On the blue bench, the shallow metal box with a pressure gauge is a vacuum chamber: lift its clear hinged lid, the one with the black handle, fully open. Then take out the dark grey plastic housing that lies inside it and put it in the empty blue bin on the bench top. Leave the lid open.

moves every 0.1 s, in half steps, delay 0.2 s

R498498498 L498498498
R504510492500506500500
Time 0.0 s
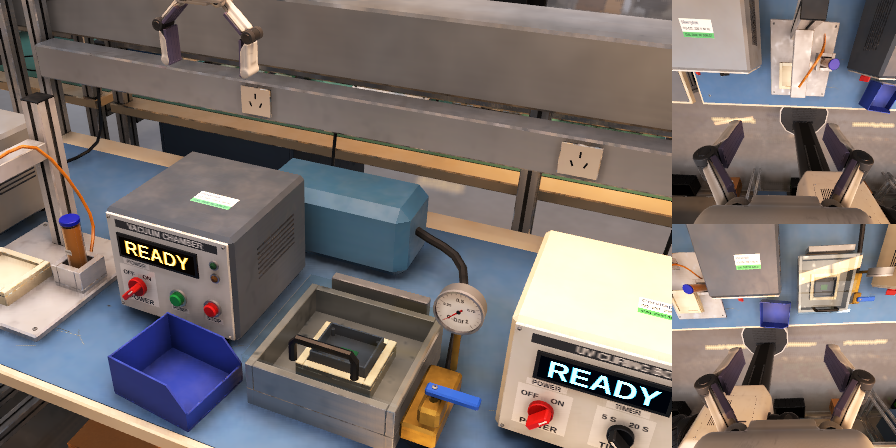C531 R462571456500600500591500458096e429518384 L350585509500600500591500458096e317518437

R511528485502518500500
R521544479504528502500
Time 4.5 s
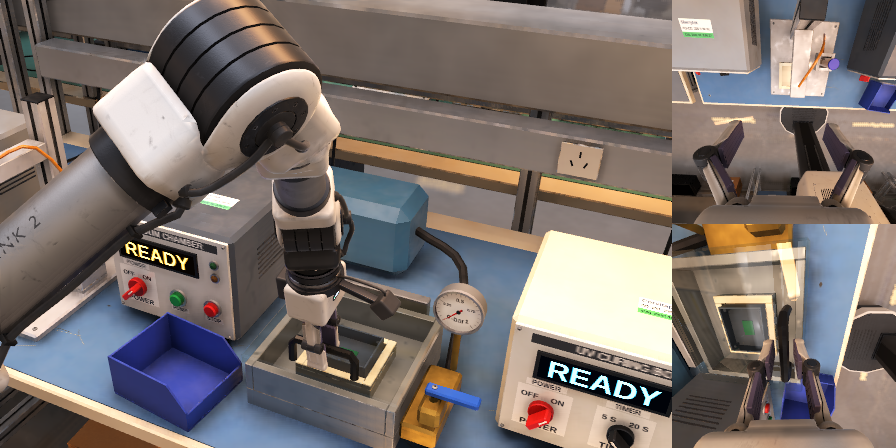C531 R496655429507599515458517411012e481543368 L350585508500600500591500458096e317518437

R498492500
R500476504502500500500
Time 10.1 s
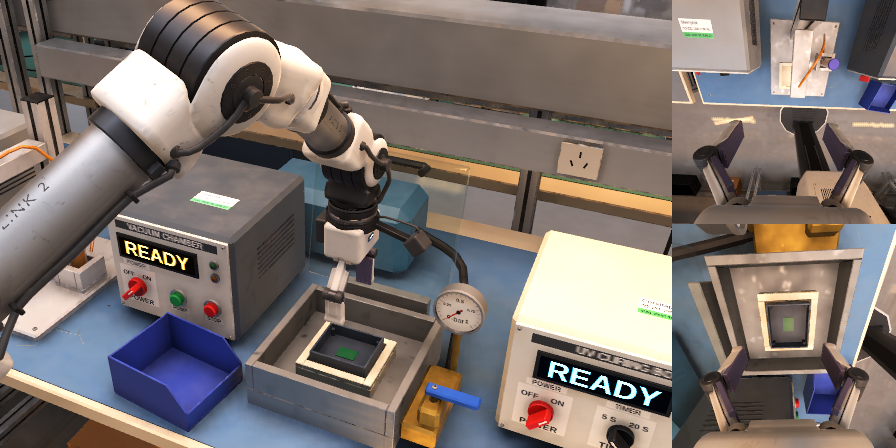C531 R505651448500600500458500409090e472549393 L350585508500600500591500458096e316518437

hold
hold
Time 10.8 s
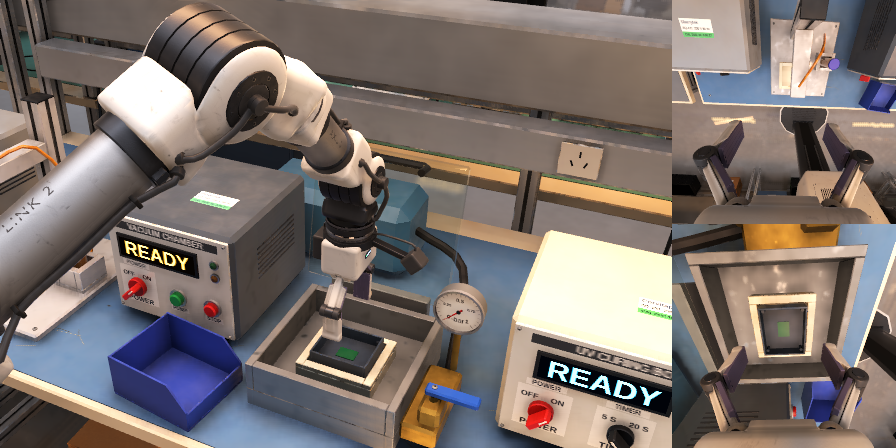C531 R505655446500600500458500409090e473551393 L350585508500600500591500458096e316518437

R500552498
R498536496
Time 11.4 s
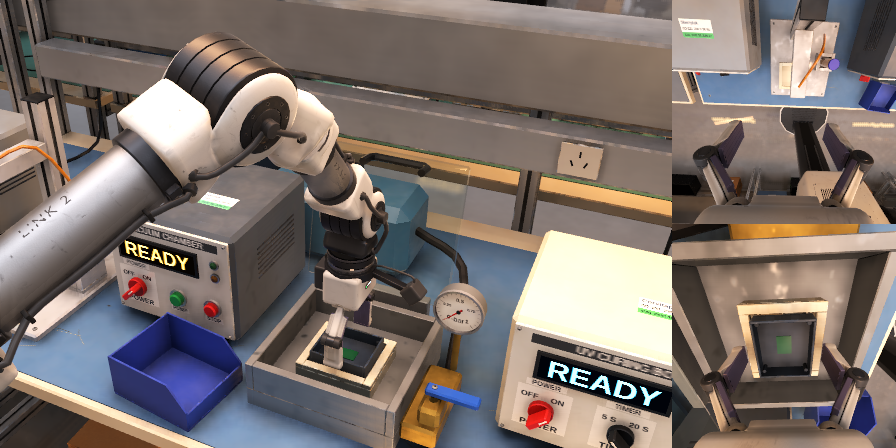C531 R505668446500600500458500409090e475558397 L350585509500600500591500458096e316518437

R498500500
R498498500500500500460
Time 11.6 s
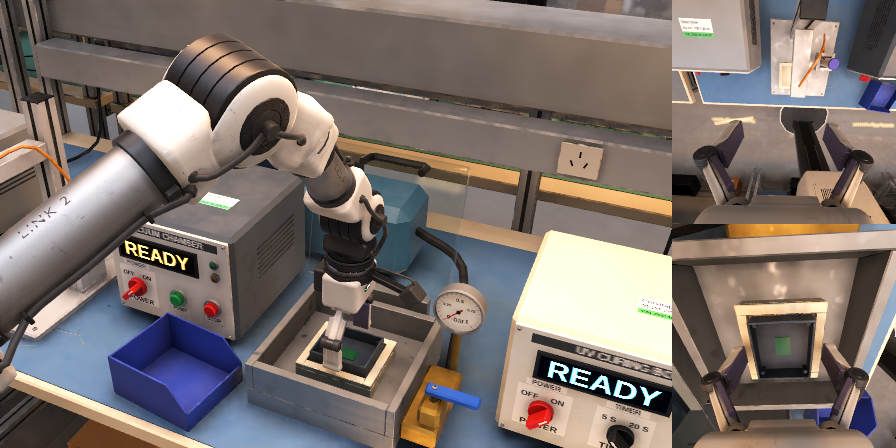C531 R505668446500600500458500409090e476558397 L350585508500600500591500458096e316518437

R496498498500500500460
R496498498500500500460
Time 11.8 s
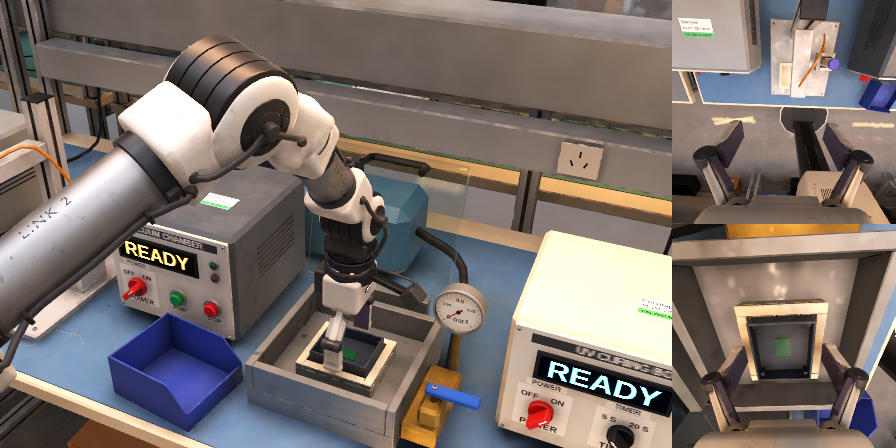C531 R505668446500600500458500409090e476559398 L350585508500600500591500458096e316518437

R496498498500500498460
R498500498500500498490
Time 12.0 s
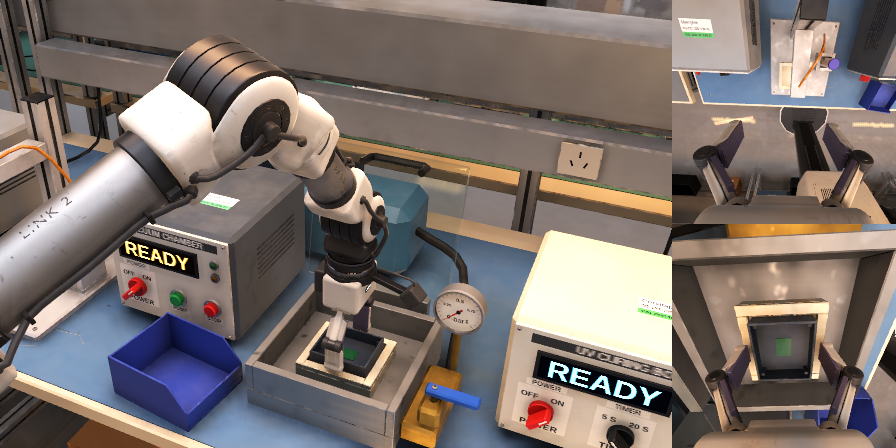C531 R505669446500600500458500409076e476559398 L350585508500600500591500458096e316518437

R498498498500500500490
R498494500500500500490
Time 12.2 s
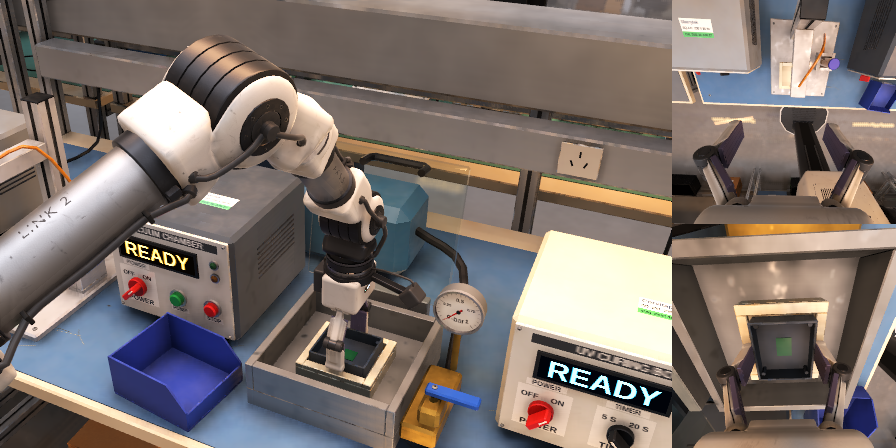C531 R505668446500600500458500409072e475558398 L350585508500600500591500458096e316518437

R498482500
R498466498
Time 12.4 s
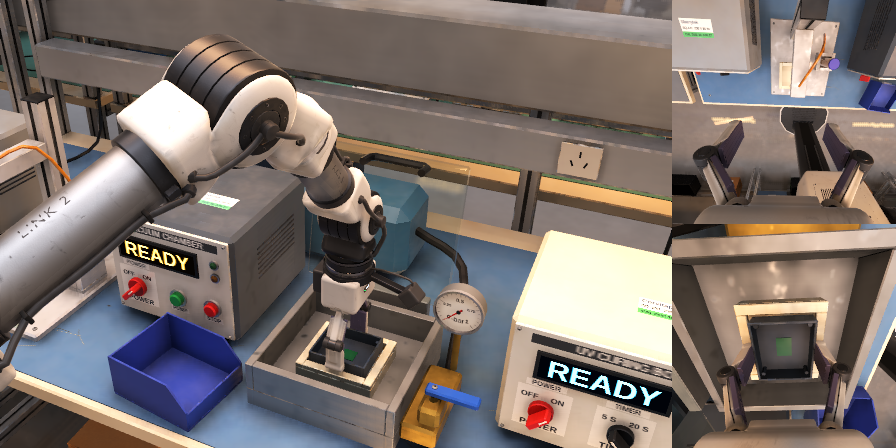C531 R505668446500600500458500409072e475558398 L350585508500600500591500458096e316518437

R498446500
R496434502
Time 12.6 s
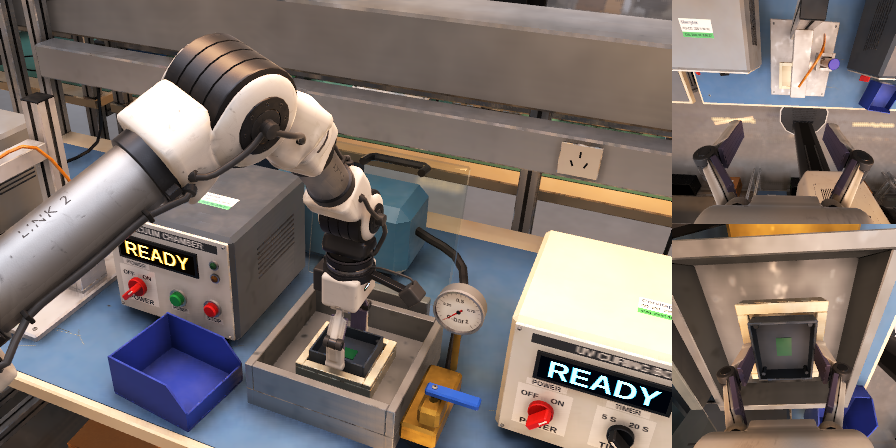C531 R505667446500600500458500409072e475558397 L350585509500600500591500458096e316518437

R496438500
R498454498
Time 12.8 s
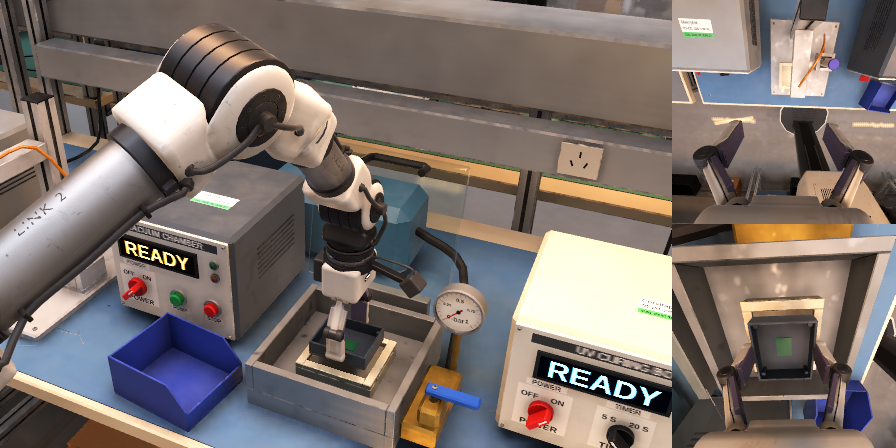C531 R505662447500600500458500409072e475555396 L350585508500600500591500458096e316518437

R500474498
hold
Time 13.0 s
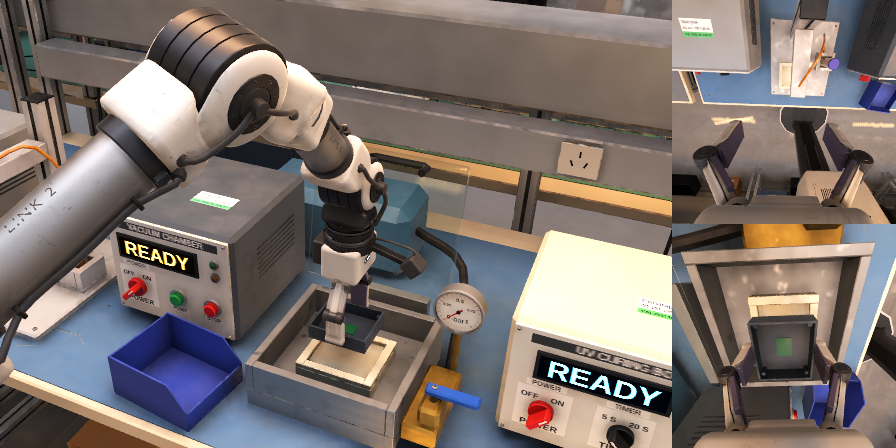C531 R505656447500600500458500409072e473551394 L350585508500600500591500458096e316518437

hold
hold
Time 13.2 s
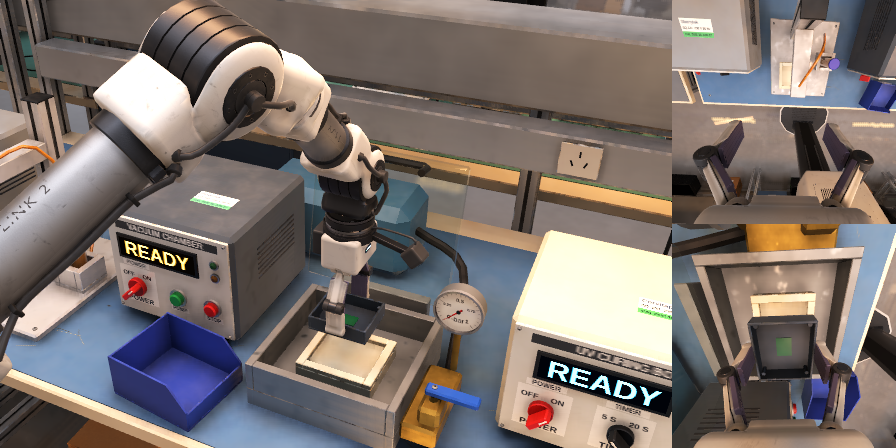C531 R505653447500600500458500409072e473550393 L350585508500600500591500458096e316518437

hold
R484498497500490500500
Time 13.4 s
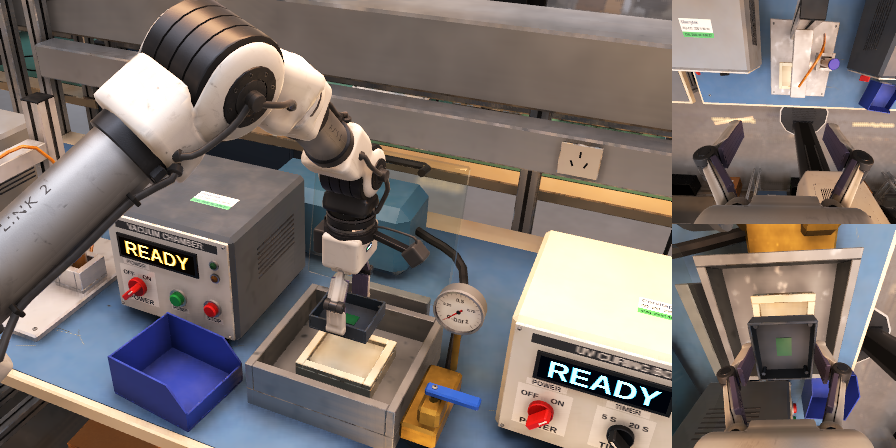C531 R505653447500600500458500409072e473550393 L350585509500600500591500458096e316518437

R470498495500480500500
R456498494500472500500
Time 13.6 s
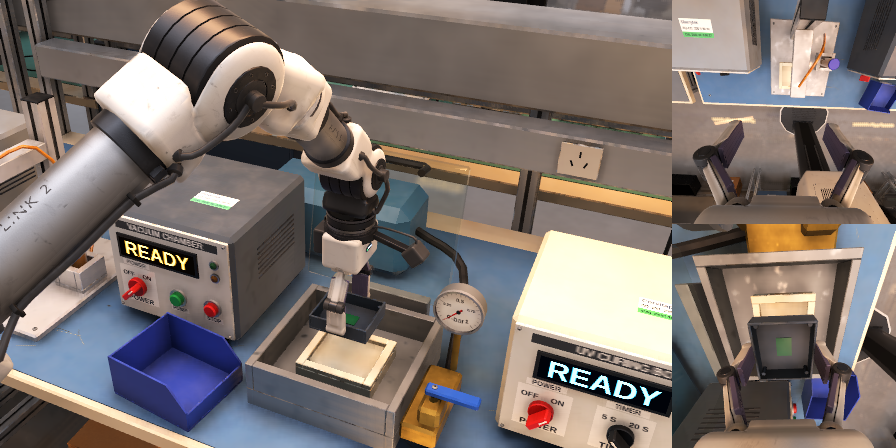C531 R505653447500600500458500409072e473550393 L350585508500600500591500458096e316518437

R446498496500466500500
R442498497500464500500
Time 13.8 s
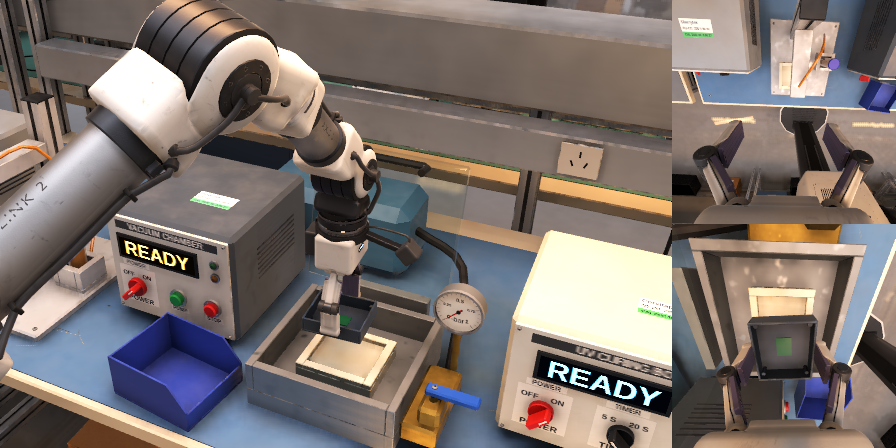C531 R501653446500600500467500406072e472548393 L350585508500600500591500458096e316518437

R442498497500464502500
R444498497500462502500
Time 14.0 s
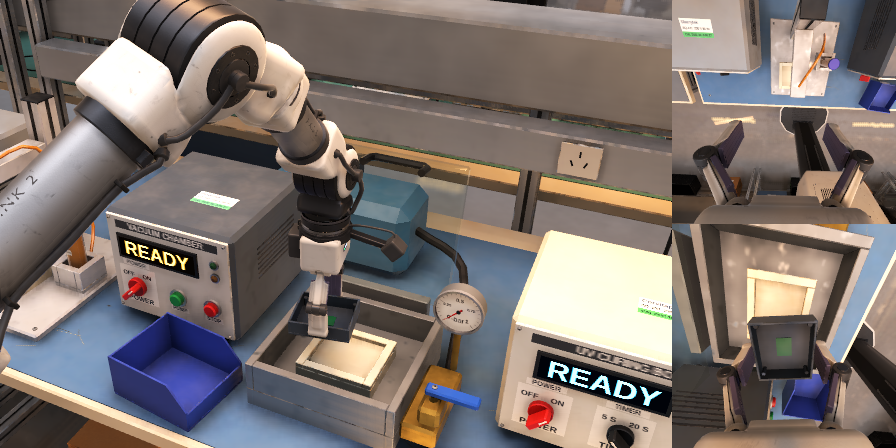C531 R496653446501600500479500402072e469546393 L350585508500600500591500458096e316518437

R446500494500462502500
R446500492500462502500
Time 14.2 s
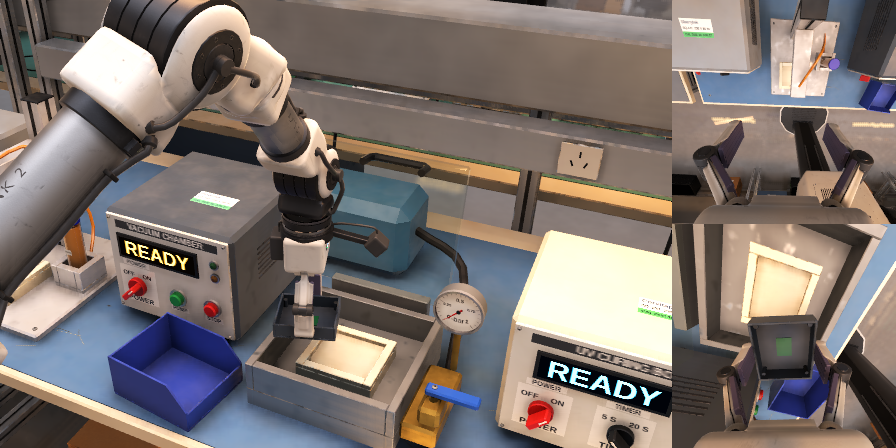C531 R490653446500600500492500400072e466544394 L350585508500600500591500458096e317518437

R450500490500464502500
R454500492500464500500
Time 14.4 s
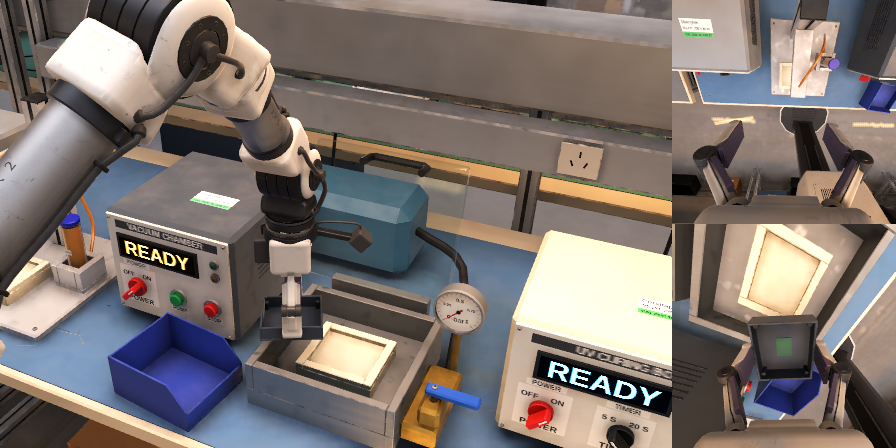C531 R484653446500600500506500400072e463542396 L350585508500600500591500458096e317518437

R454502494502462500500
R456504494500462502500
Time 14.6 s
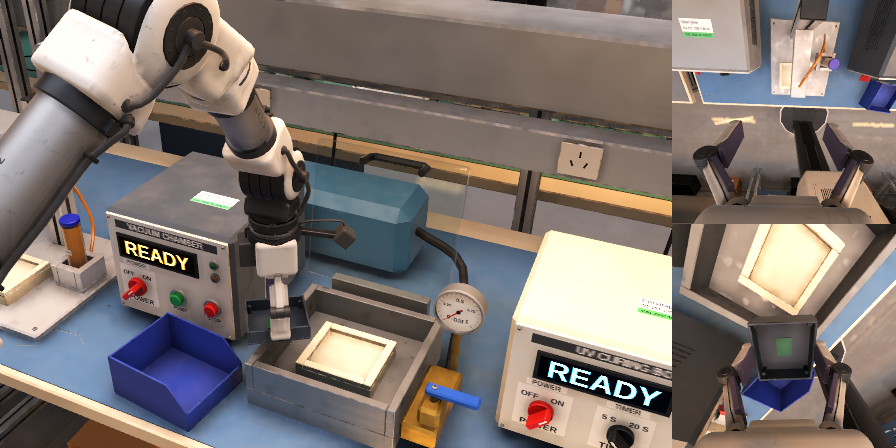C531 R479653445500600500520500402072e460540396 L350585508500600500591500458096e317518437

R456502494500464502500
R450502496500464500500
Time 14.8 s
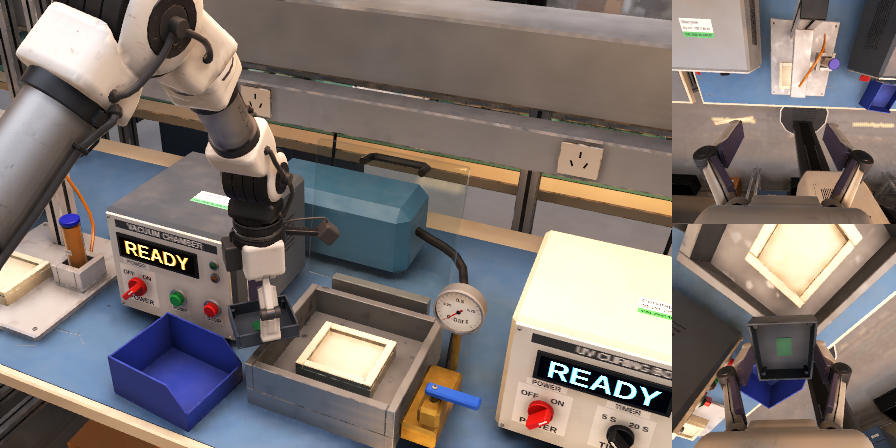C531 R475654445501600500533500406072e456538398 L350585508500600500591500458096e317518437

R440502497500462500500
R436506495500462502500
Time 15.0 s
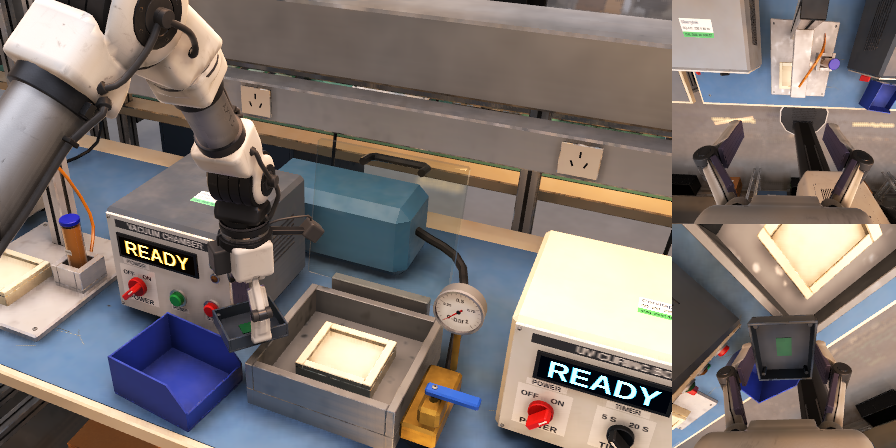C531 R470654444500600500545500411072e453537399 L350585509500600500591500458096e317518437

R434508495500464502500
R436510493500464502500
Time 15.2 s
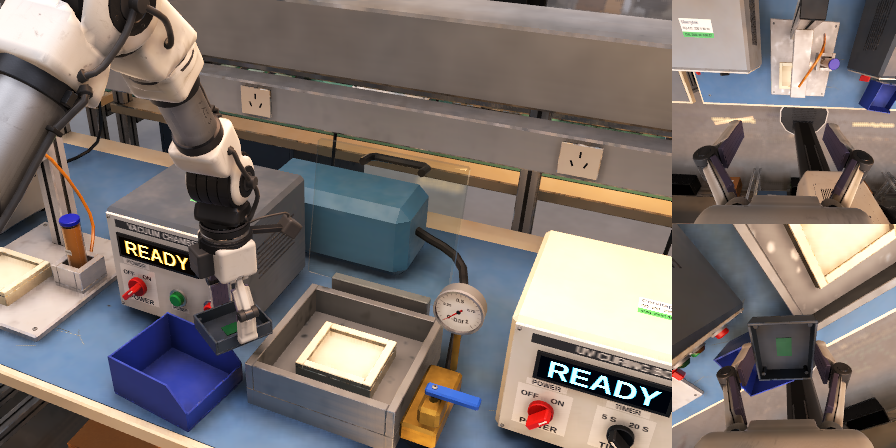C531 R464655444501600500557499418072e447536402 L350585508500600500591500458096e317518437

R438510495500464502500
R446508494502466502500
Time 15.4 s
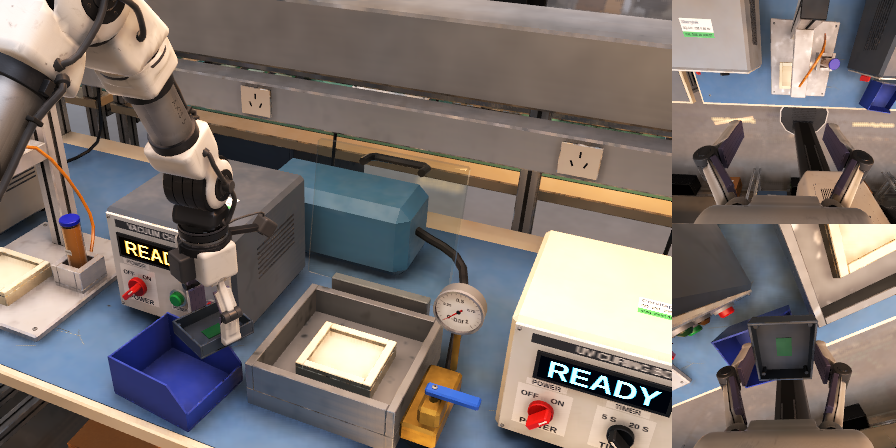C531 R457656444501600500568499426072e440535405 L349585508500600500591500458096e317518437

R456506496502472502500
R470504495500480502500
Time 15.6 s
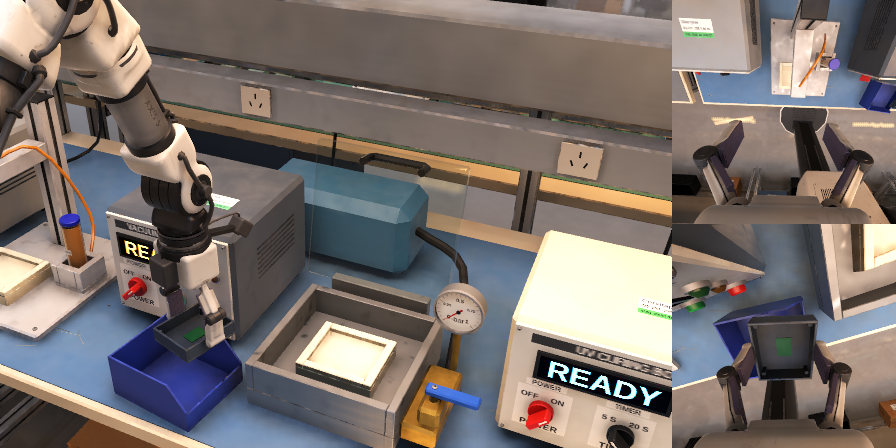C531 R451657443501600500577499436072e433535408 L349585509500600500591500458096e317518437

R480502497500486502500
hold
